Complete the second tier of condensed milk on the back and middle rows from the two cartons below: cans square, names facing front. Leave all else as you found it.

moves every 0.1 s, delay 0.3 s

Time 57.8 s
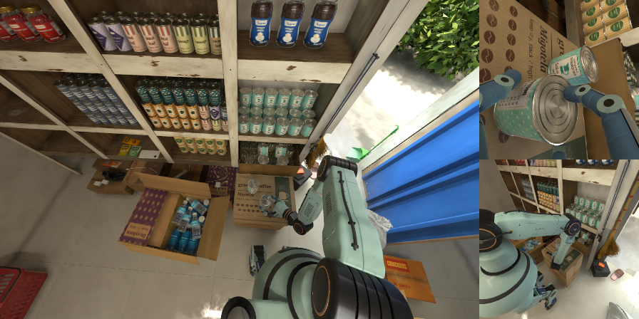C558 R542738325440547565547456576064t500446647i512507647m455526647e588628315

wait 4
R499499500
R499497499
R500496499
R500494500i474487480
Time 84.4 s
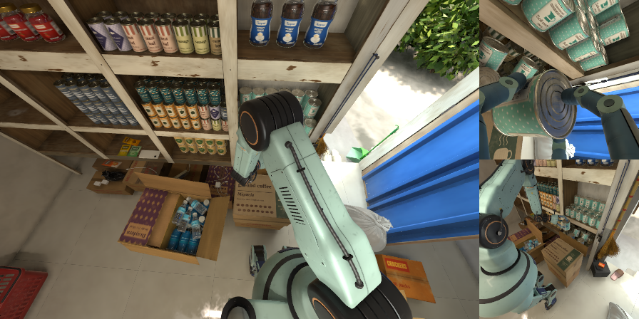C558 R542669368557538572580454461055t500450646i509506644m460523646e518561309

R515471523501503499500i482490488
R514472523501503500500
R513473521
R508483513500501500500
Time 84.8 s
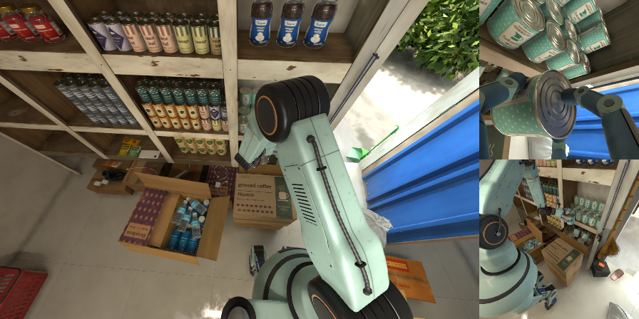C558 R549656378561537570578454457055t500450646i509506644m460523646e525552308

hold
R499499500i482490489m532477486
hold
hold
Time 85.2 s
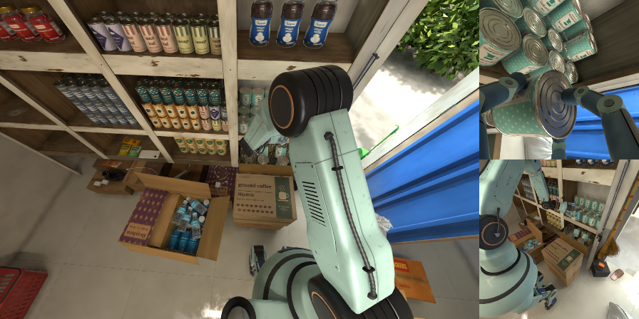C558 R553647385563537568577455454055t500450646i509506645m460523646e531546306

hold
R506492509500501500500
R512484519500502500500
R515483524500502500500t500528493i483491489
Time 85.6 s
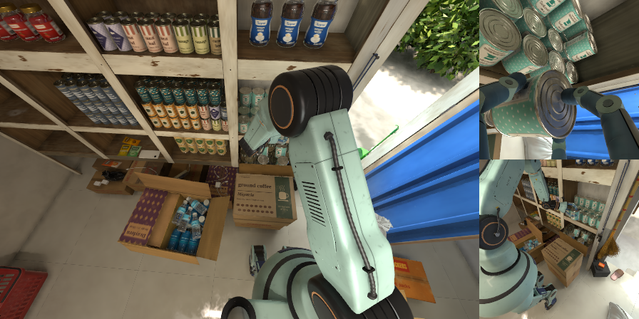C558 R553647385563537568577455454055t500450646i509506645m460523646e531547306

R514488523
R514493522500501500500
R513497522
R514499522i484491490m532476485
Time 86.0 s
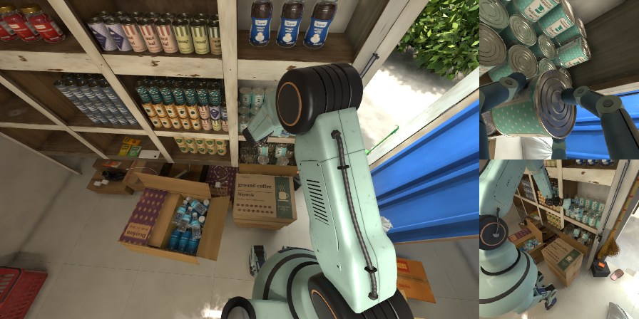C558 R558642393564537567575454453055t500451646i509506645m460523646e534546306

R513501522
R513501521
R513502521
R513502520
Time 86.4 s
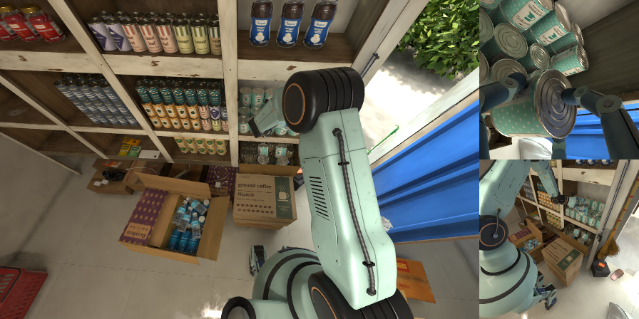C558 R564641402565537566575454452055t500451646i509506645m460523646e538549309

R513502519
R513501518
R512501518i485491491
R511501516
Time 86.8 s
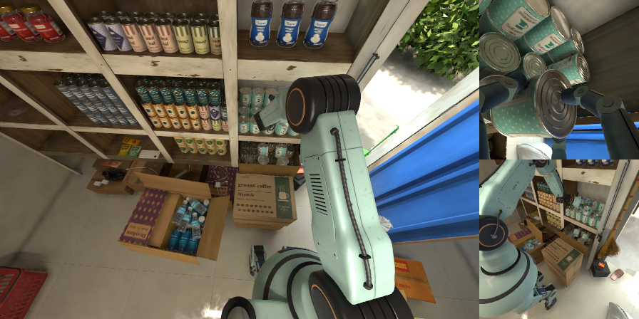C558 R570642412565537566575454452055t500451646i509506645m460523646e541554313

R511501515
R510501514
R510501513
R510500512
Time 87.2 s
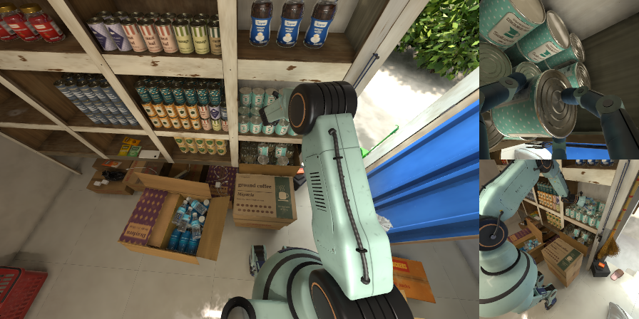C558 R575643419565537566575454452055t500451646i510506645m461523646e544559316

R510500512
R509500512
R508500511
R507499509
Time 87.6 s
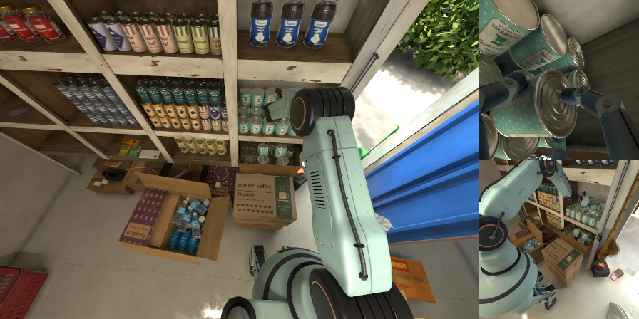C558 R580644425565537566575454452055t500451646i510506645m461523646e547563318

R506500506
R504499504m533475485
R502499503
hold
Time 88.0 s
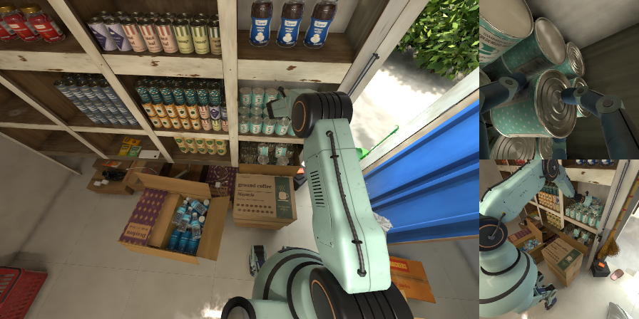C558 R583645430565537566575454452055t500451646i510506645m461523646e549567320

hold
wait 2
R501499500
R502499502i486492491m532475485
R503500503
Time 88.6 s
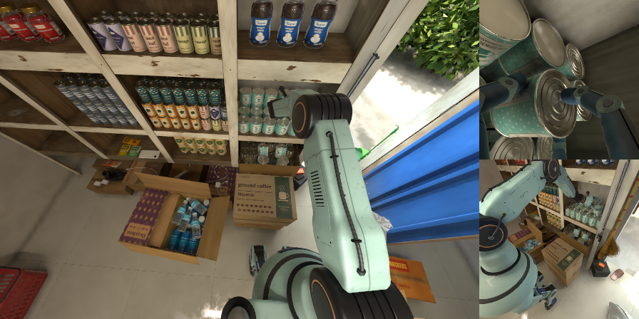C558 R584645431565537566575454452055t500451646i510506645m461523646e549568321

R504500504
R505501505
R505501504
R503502502
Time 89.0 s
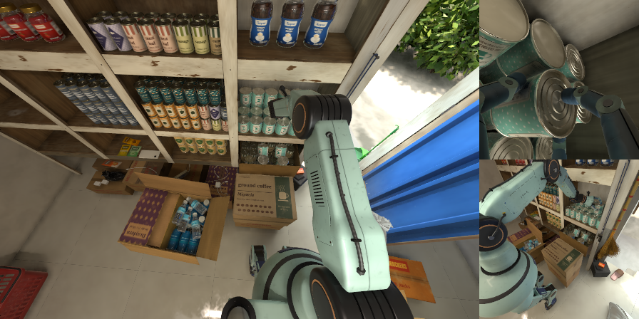C558 R585645432565537566575454452055t500451646i510506645m461523646e550569321

R501503501
R500503500
R500502500
R500501499
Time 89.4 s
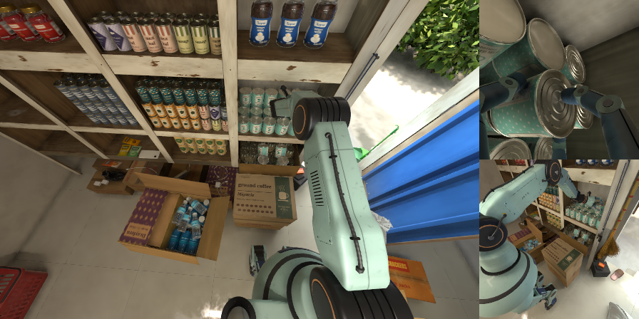C558 R587646434565537566575454452055t500451646i510506645m461523646e551571322

hold
R499499500
hold
hold
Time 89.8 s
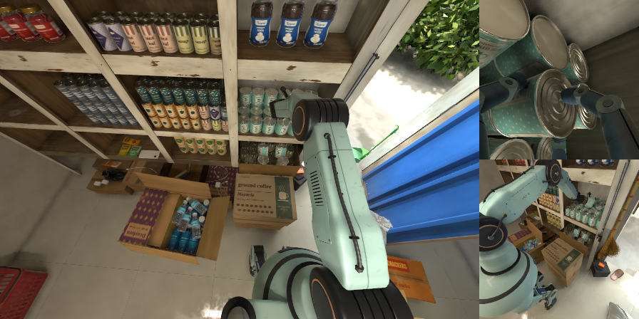C558 R587647434565537566575454452055t500451646i510506645m461523646e551573322

hold
R500500499t500515498i493496496m517486495
Rt500501500i499500500m501500500
Rt500498500i502501500m498501500
Rt500496500i503502500m497502500
R501500500t500491500i515509500m492504500
Rt500485500i529517501m487507500
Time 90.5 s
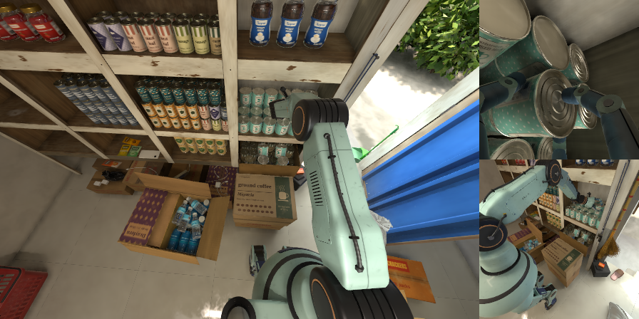C558 R587647434565537566575454452056t500449646i510506646m460523646e551573322

Rt500491500i533519501m492504500
Rt500501500m499500500
Rt500508500m504498500
Rt500509500
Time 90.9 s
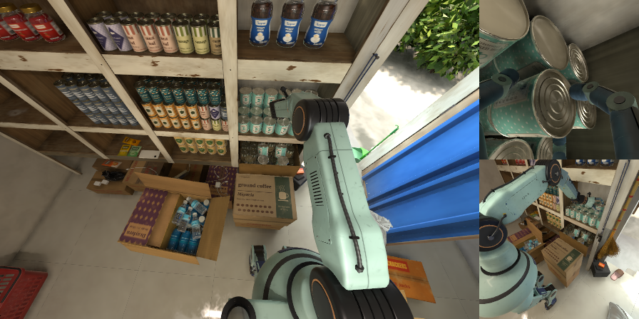C558 R587647434565537566575454452080t500439646i524514646m452528646e551573322

hold
hold
hold
hold
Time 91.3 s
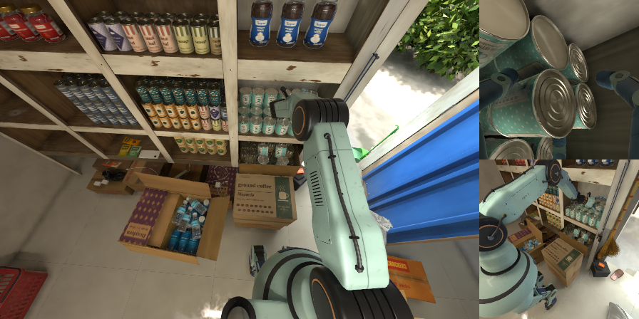C558 R587647434565537566575454452096t500443646i547527647m452528646e551573322

R499500499
R498500498
R496499497
R495498495
R494498493
R492498491
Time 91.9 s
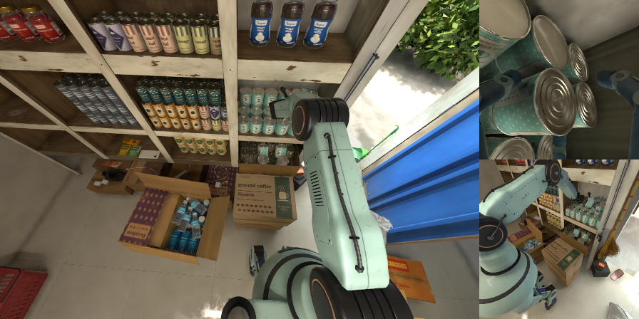C558 R586647433565537566575454452094t500445646i547528647m452528646e551572322

R490497490
R489498489
R488498487
R487497486499499500500
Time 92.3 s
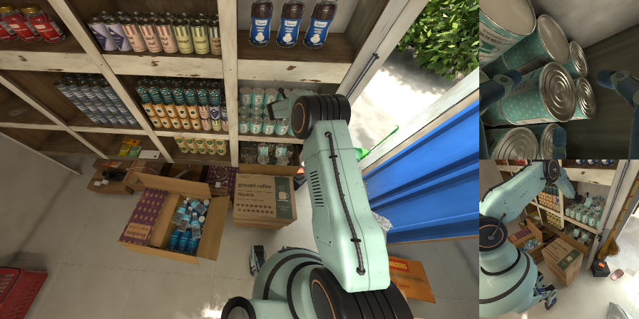C558 R583646430565537566575454452094t500445646i547528647m452528646e549569321

R485497483498498499500
R484496482498497499500
R483497481497496499500
R481497479497496498500
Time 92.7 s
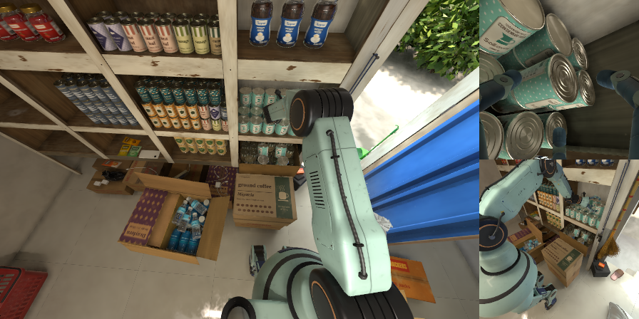C558 R578645424564538567576454454094t500445646i547528647m452528646e547564319

R481497478496495498500
R482498477496494498500
R483500476495493497500
R485502476494492496500t500498500m501499500
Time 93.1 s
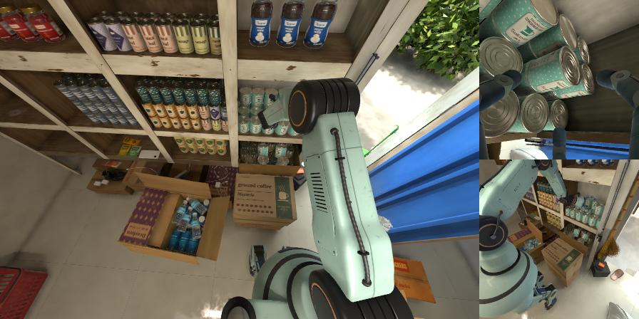C558 R570644415561539569577450460094t500445646i547528647m452528646e543556315

R487504478493491495500t500502500i495497500m505497500
R488506479492489494500t500501500i499499500m501499500
R489508478492488494500t500503500i495497500m504497500
R490509478492488494500t500501500i501501500m499501500
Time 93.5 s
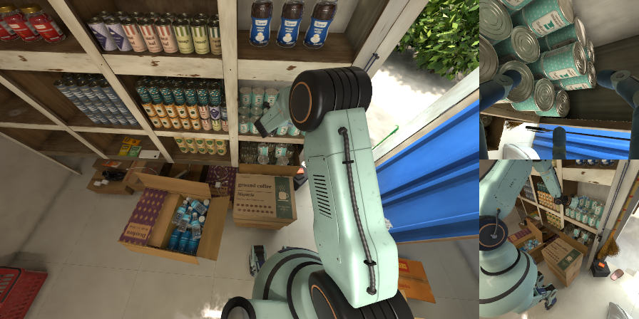C558 R563644405554541573578444474094t500444646i547528647m453528646e541549310

R491509478492488493500
R491508479491488493500i502501500m498501500
R491509479491488493500
R492509481492489494500
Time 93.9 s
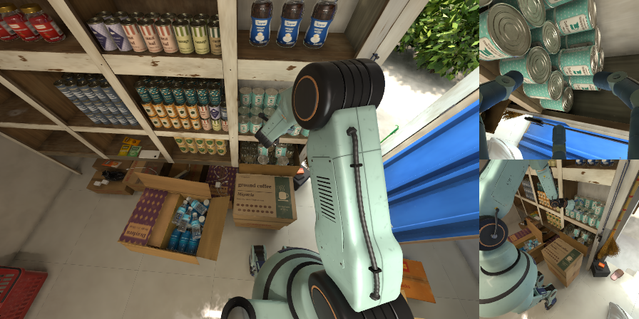C558 R558648396545545577575434495088t500447646i545526647m455526646e541544307

R495506489495493496500
hold
hold
hold
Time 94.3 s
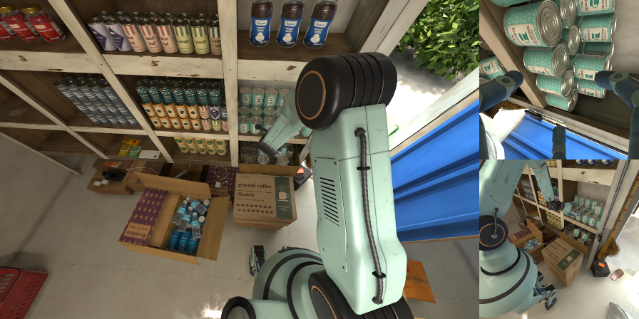C558 R554651387537551578568428515090t500447646i546526647m454526646e541541304

R497504493497495497500
R495509488494489494500
R494512487493487493500
R495513489493487492500t500501500m501500500
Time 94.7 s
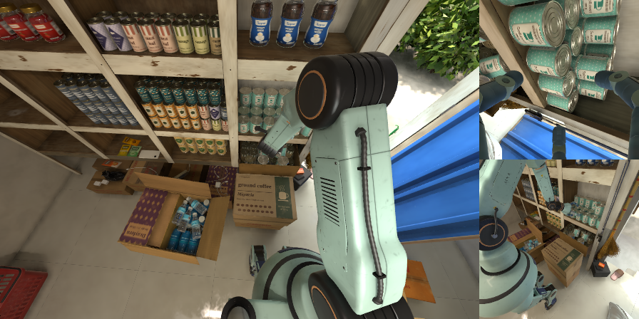C558 R553652387536551578566427517090t500447646i546526647m454526646e541541304

R496514492493487492500
R496515494494487492500
R497514495494488492500
R497514494494487492500t500501500i499499500m501499500
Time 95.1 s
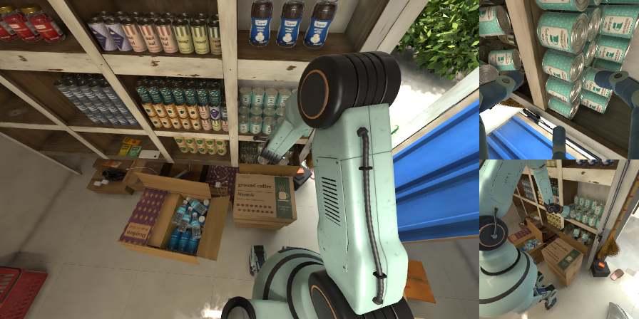C558 R551657382527555579552423536090t500447646i546526647m454527646e542540304

R496514494494487492500m500499500
R496514494493487492500i499500500
R496514495493487492500
R497514495494487492500m501500500
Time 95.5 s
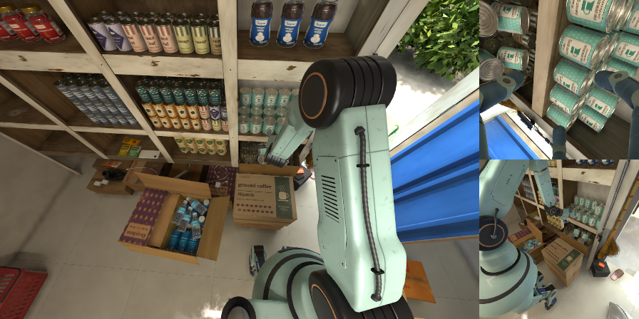C558 R549664379519560578534422552088t500448646i545526647m455526646e543543306

R497514495494487492500
R497514494493488492500
R497515494493488492500
R497515495494487492500t500501500i499499500m501499500
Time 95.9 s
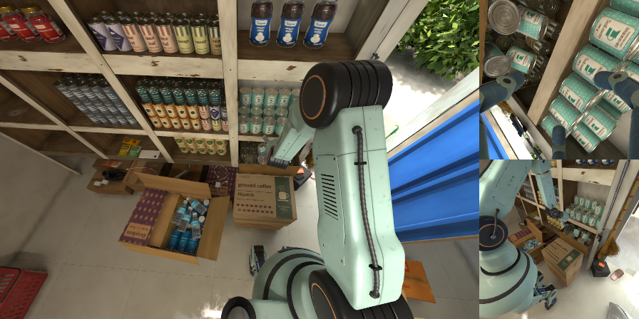C558 R547670377512565575513424564088t500448646i545526647m455526646e545545308

R497514495494487492500
R496513495494487492500
R496515496493487491500
R497515498493487492500
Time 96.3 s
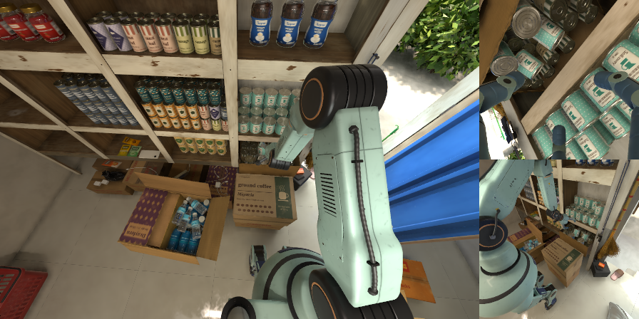C558 R546677374507571570491430571087t500449646i545526647m456526646e546547310

R497515500494487492500
R498516501494487492500
R498516502493487492500
R498516504494488493500t500501500i499499500m502499500
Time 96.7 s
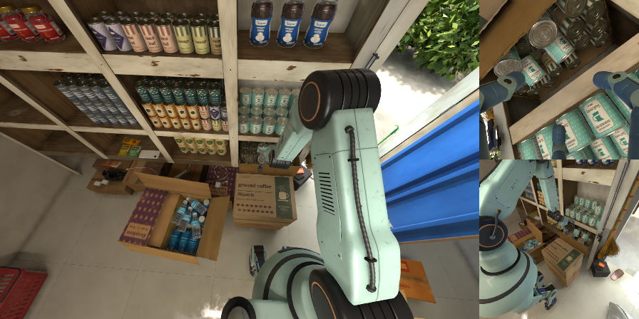C558 R544683373503577564469440573086t500449646i544526647m456525646e546550312

R498516505494488493500m501500500
R498516506493487492500m501500500
R498517505493486492500
R498516505494487493500
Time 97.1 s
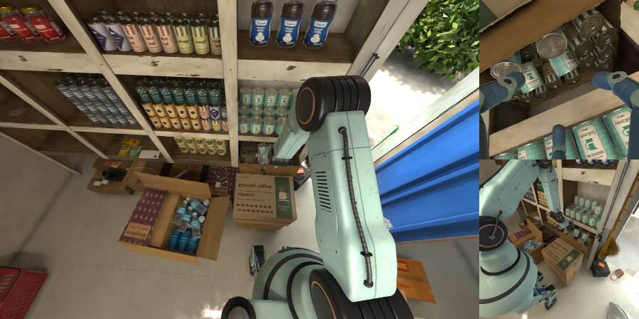C558 R543691374501582557448451570085t500449646i544525647m457525646e547555315

R499516505494487494500
R499516506494487495500t500501500i499499500m501499500
R499516506495488496500i499500500
R499515506495489497500i499500500
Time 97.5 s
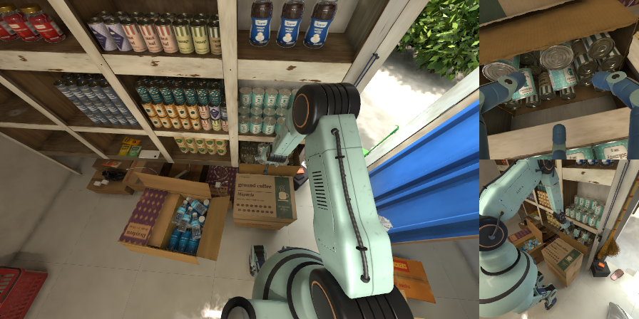C558 R542698376500587549430465562084t500450646i543525647m457525646e547560317

R499515506495492498500
R500514507495495499500t500501500i499499500m501499500
R500513508494497500500m500500501
R500513508494499500500m500501500
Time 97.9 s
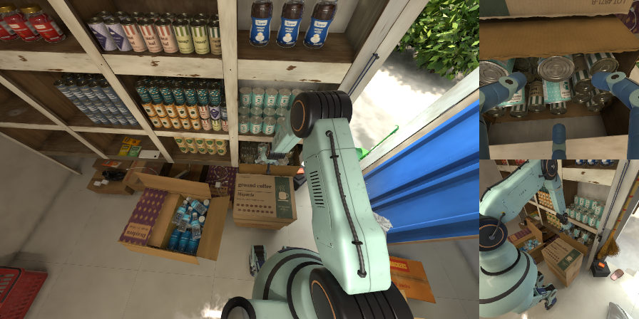C558 R542705378497591541418474551082t500451646i543525647m458524646e548566320

R500513508494500500500m500501500
R500513508494500499500
R500513508494500498500
R500512508494501498500m500499500
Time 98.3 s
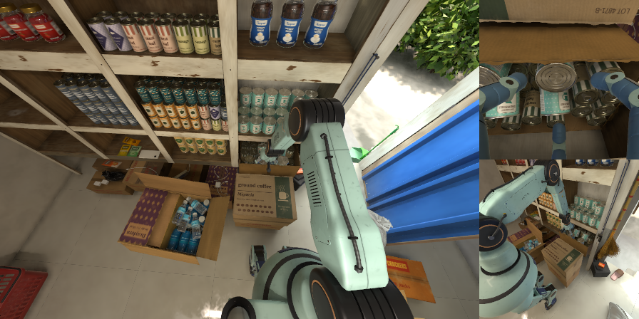C558 R542711381496594533416479550081t500451646i542524647m458525647e549573322

R500512508493501498500
R500512508493501497500
R500511508494501498500
R500510507495500499500
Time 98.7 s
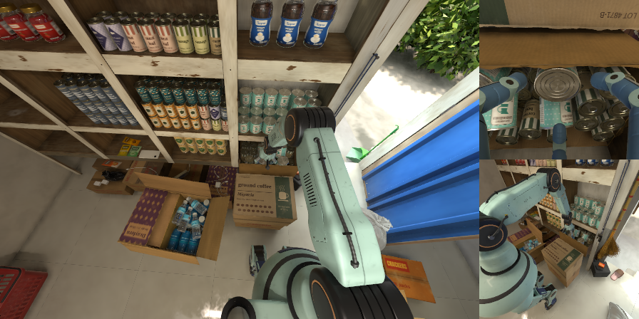C558 R542716384498597524416486552081t500451646i542524647m458524647e548581324

R500508505495500500500
R500506504496500500500
R500504503497500500500
R501503502
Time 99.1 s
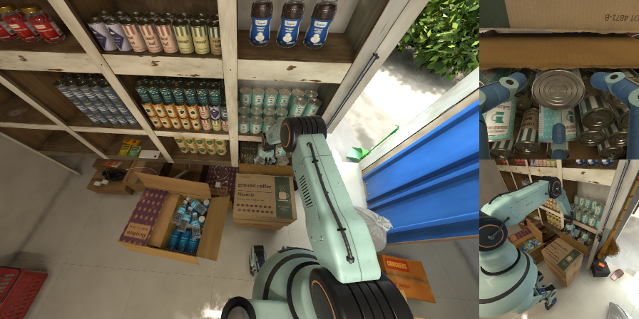C558 R542721387501599514416493554081t500451646i542524647m458524647e547589325

hold
R500500500
hold
hold
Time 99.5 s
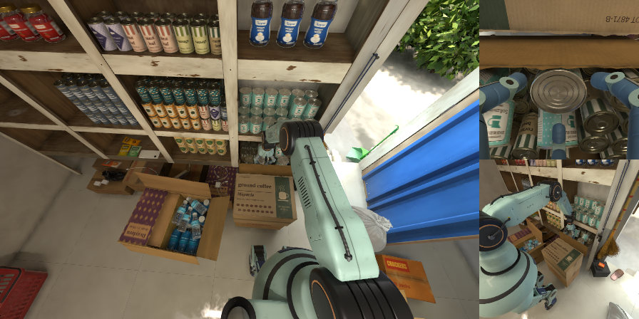C558 R542723388501599511416495554081t500451646i542524647m458524647e547594326

R500501500499500500500
R500502501
R500504501498500501500
R500506501497500501500
R501507501497500500500
R500507500498500500500t500501500i498499500m501499500
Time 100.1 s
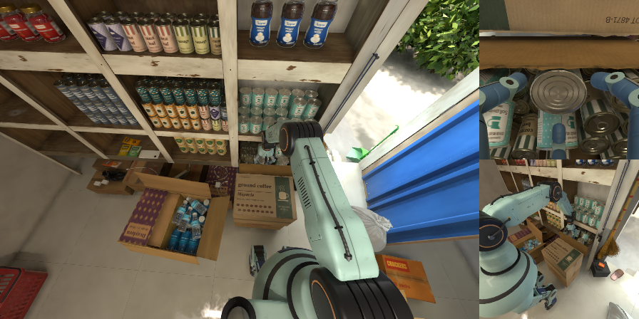C558 R542723388501600510416495554081t500451646i542524647m458524647e547595326

R500507500t500505500i494497499m506497499
R500506501t500503500i498499500m502499500
R500505499t500503500i496498500m505498500
R500505499t500501500i499499500m502499500
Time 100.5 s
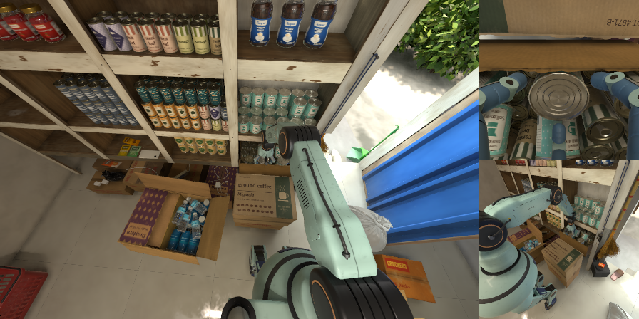C558 R542726388500600506416497554081t500452646i542524647m458524647e548600326

Ri501500500m502499500
R500502500i501501500
Ri502501500
Rt500505500i496498500m501500500
